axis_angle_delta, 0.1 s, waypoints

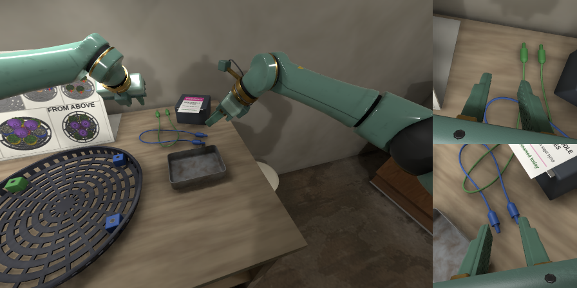R 675 56 99, 19 63 -75, 96 -29 0, 33. L 716 315 123, 60 18 -78, 29 -96 0, 33. Base. Head 5 42. Camera 242 7 386, 74 6 -67, 9 -100 0

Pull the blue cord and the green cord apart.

right position: 1.1 1.3 -2.2; rotation: -0.92 0.26 -0.28 2.5
left position: 4.7 -2.0 -4.5; rotation: -0.04 0.09 1.00 7.3
base: 0.0 0.0 0.0
head: -0.3 -0.2
